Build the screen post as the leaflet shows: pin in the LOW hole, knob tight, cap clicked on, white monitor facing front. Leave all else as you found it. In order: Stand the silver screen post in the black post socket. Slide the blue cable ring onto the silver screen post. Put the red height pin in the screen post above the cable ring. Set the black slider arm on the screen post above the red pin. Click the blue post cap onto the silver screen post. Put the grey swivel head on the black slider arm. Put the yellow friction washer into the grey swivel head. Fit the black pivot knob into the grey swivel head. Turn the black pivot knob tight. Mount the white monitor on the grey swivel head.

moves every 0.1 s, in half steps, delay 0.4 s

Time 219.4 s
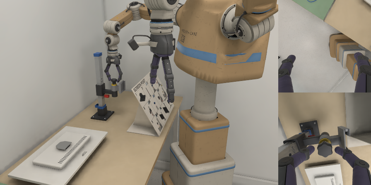C520 R458604587499600502590501457044t500469646i500530647e494508618 L513552404502600502473499596126t500575646i500426647e567461396

R504498501500436500500
R504498501500456500500
R502498501501476502500
R502496499
R502496499500500500500
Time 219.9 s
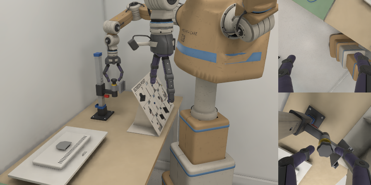C520 R458604587499600503597501524044t500469646i500530647e494508618 L513552404502600502473499596126t500575646i500426647e567461395

hold
hold
Rt500506500i500495500
hold
Rt500506500i500495500
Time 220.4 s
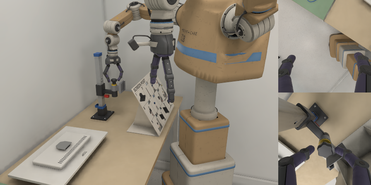C520 R457604587498600502590501544044t500469646i500530647e494508618 L513552404502600502473499596126t500575646i500426647e567461395

Rt500506500i500495500
Rt500506500i500495500
Rt500501500i500499500
Rt500513495i500481493
Rt500525488i500465483
Rt500533482i500455473
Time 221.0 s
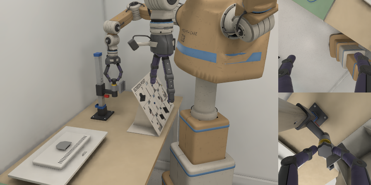C520 R457604587498600502590501544030t500477647i500525647e494508618 L513552404502600502473499596126t500575646i500426647e567461395

hold
R504496499i500455473
Rt500531484i500455474
hold
hold
R504498499
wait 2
R504500499500514500500
R504502499500532500500
R504502501498544501500
R504502501498552501500
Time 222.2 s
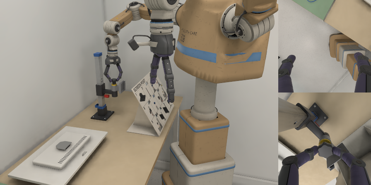C520 R457604587498600502590501543026t500480645i500523646e494508618 L513552404502600502473499596126t500575646i500426647e567461395

R504502501500554500500
R504502499500556500500
R504502499498556501500
R504502499498556501500
R504502499498556501500e497500497
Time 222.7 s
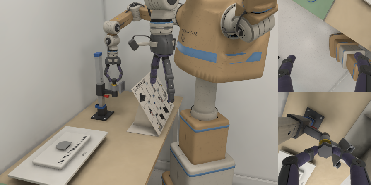C520 R458604587499600502600501509026t500480645i500523646e494509619 L513552404502600502473499596126t500575646i500426647e567461395

R504502499498556501500
R504500499500556500500
R504500499500554500500
R503502497498556501500
R503502497498556501500
